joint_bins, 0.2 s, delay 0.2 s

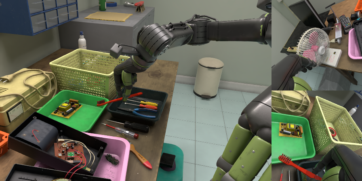R joints 32 74 -30 110 44 -104 109, 415 -502 83, 10 6 -99, 6 -100 -5, 1, tips 15 34 124, 16 56 126, 6 45 63, -10 42 56, -22 42 51. L joints 107 12 -89 92 -110 88 -99, 510 -37 244, 0 0 -100, -100 0 0, 96, tips 15 12 123, 21 -106 124, 4 -106 125, -13 -107 122, -28 -104 102. Torso joints 305. Camera 715 37 437, -48 -74 -47, -85 53 4

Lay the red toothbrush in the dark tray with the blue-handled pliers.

112 148 112 132 126 158 141 0 128 128 128 128 128 128 128 128 128 128 128 128 128 128 128 128 128 128 127 128 128 128 255 128 128 128 128 128 128 128 128 128 128 128 128 128 128 128 128
